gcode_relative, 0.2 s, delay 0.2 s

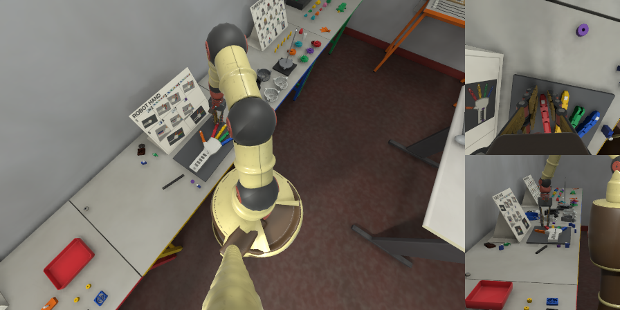R 501 -303 35, -2 10 -99, -95 -33 -1, 23. Camera 16 141 974, 26 -31 -91, -77 -64 0

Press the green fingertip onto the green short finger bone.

G91 G1 X0.0 Y0.6 Z12.0 A0.0 B0.0 C0.0 S24.9
